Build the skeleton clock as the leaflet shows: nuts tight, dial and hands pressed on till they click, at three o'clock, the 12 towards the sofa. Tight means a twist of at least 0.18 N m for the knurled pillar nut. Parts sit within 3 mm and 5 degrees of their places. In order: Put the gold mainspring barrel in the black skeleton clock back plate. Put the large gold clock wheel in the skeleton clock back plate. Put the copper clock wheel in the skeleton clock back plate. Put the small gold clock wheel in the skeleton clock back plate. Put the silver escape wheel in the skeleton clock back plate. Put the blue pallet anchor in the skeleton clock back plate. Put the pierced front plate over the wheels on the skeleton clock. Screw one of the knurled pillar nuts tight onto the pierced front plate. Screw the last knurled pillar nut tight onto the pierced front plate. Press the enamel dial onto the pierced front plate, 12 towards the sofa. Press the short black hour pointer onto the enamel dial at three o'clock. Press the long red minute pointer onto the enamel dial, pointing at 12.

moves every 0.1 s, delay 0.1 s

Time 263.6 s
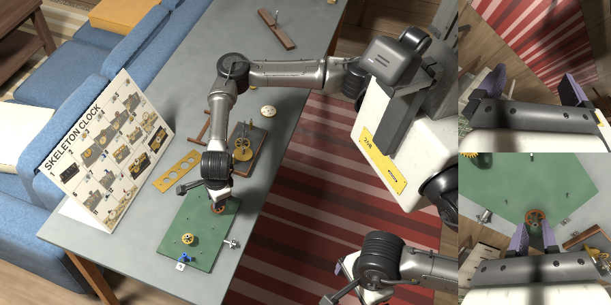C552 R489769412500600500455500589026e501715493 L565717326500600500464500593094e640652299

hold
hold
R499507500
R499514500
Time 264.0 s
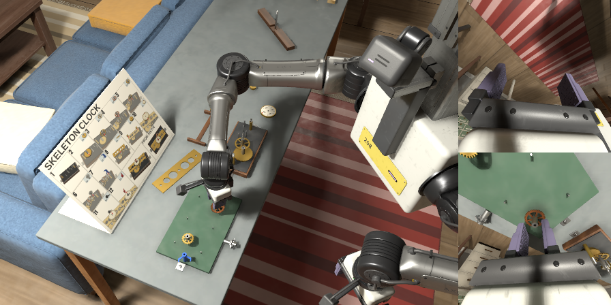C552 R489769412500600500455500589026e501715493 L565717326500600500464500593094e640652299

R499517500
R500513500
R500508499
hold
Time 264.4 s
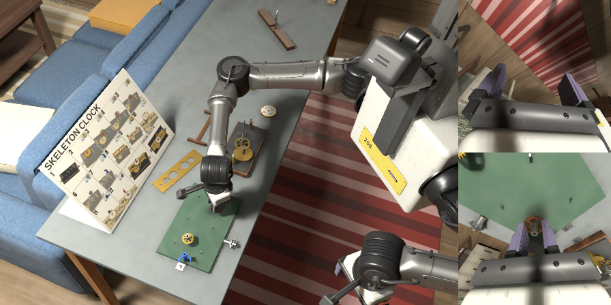C552 R489775412500600500455500589026e502718492 L565717326500600500464500593094e640652299

R500500500
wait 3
R500500500500500500482
hold
hold
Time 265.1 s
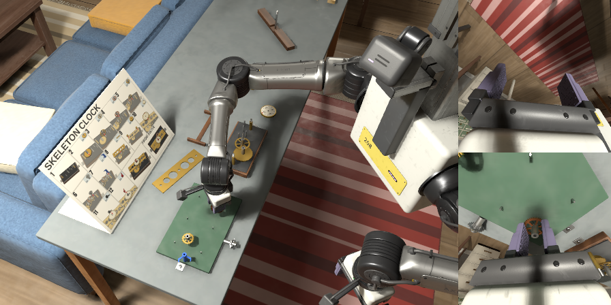C552 R489775412500600500455500589026e502718492 L565717326500600500464500593094e640652299

hold
hold
hold
hold
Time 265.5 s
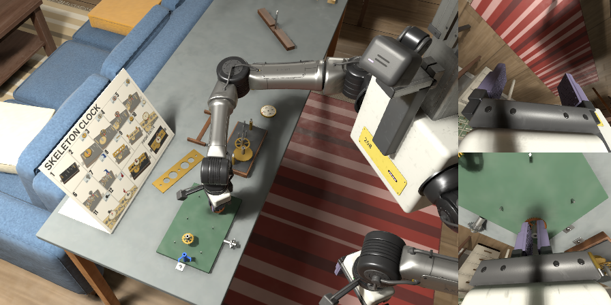C552 R489775412500600500455500589012e502718492 L565717326500600500464500593094e640652299

hold
R500498500500500500492
R500495500
R500490500
R500486500
R500485500
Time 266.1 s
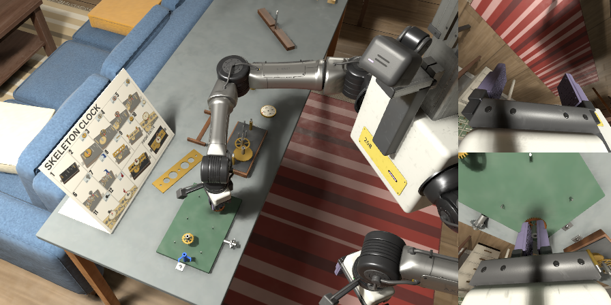C552 R489771412500600500455500589012e502716492 L565717326500600500464500593094e640652299

R499487500
R499491500
hold
hold
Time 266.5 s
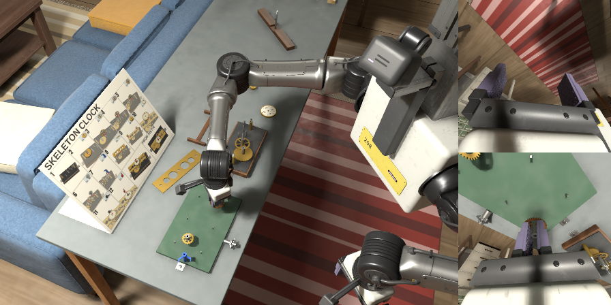C552 R489768412500600500455500589012e501714493 L565717326500600500464500593094e640652299

hold
R503497508
R505493518500501500500
R508489532500502500500
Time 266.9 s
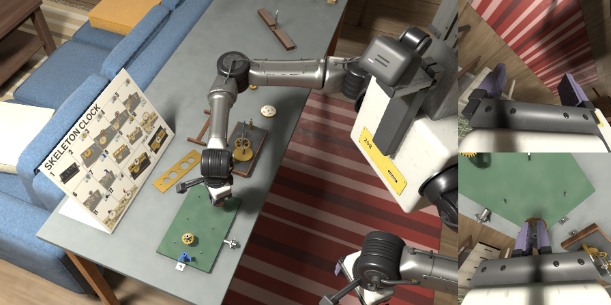C552 R490767415500600500455500589012e502714496 L565717326500600500464500593094e640652299

R510486543500503500500
R512482552500503500500
R514480557500503499500
R515480559500504499500
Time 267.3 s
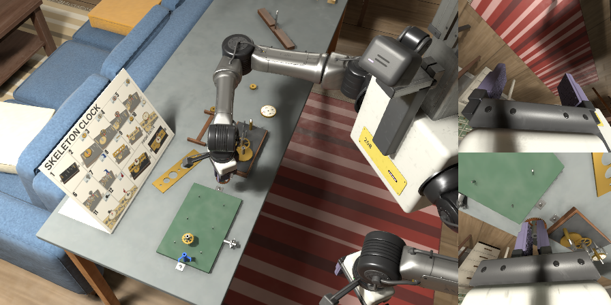C552 R494760436499600499459500591012e507711517 L565717326500600500464500593094e640652299

R515480559500504499500
R515480559501504500500
R515481559501504500500
R515487559501503500500
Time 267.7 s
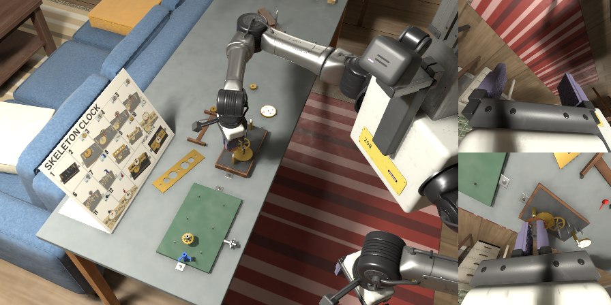C552 R501751460499600499464500593012e520708540 L565717326500600500464500593094e640652299

R514496557500503499500
R511514545500503499500
R507529529500503500500
R504530514501502500500
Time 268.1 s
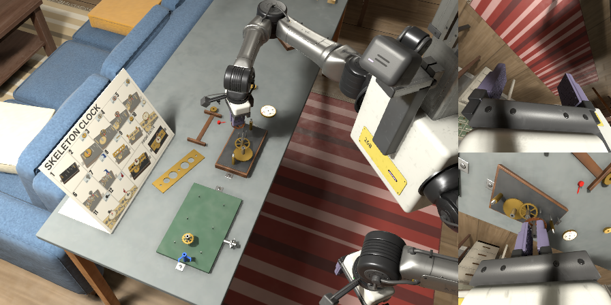C552 R505756479500600499468501595012e535710556 L565717326500600500464500593094e640652299

R502522505
R500511501
hold
hold
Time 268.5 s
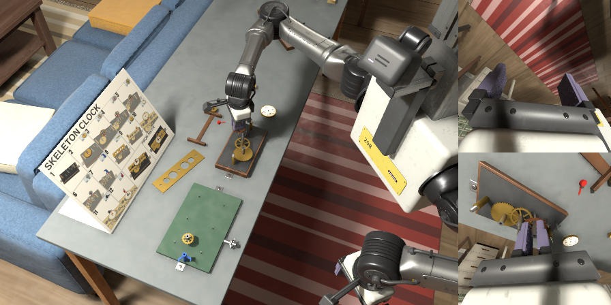C552 R506762481500600500469500595012e536712556 L565717326500600500464500593094e640652299

hold
R500502500
R500505500
R500507500
R500508500e500499501
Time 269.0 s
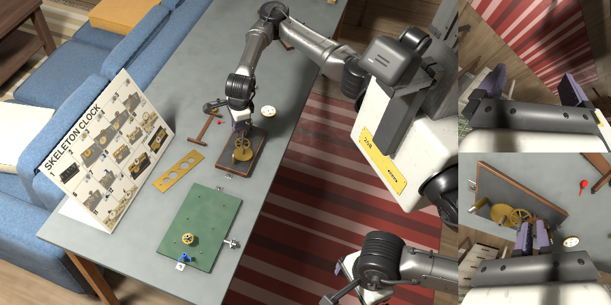C552 R506764481500600500469500595012e536712556 L565717326500600500464500593094e640652299

R500510500e500499501
R500512500
R500514500
R500514500
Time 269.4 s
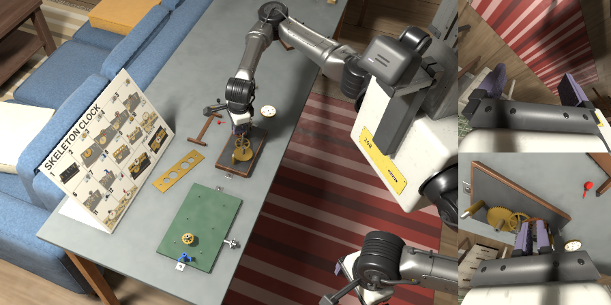C552 R506769481500600500469500595012e536712556 L565717326500600500464500593094e640652299

R500511500
R500507500
hold
hold
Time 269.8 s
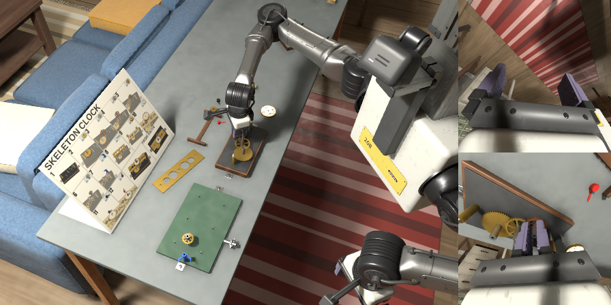C552 R506772481500600500469500595012e535713556 L565717326500600500464500593094e640652299

R500501500500500500515
R500501500500500500508
hold
hold
R500498500
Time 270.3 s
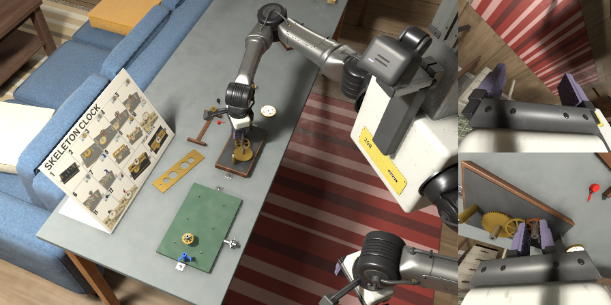C552 R506772481500600500469500595027e535713556 L565717326500600500464500593094e640652299

R500491500
R499481499
R497468495
R495459488
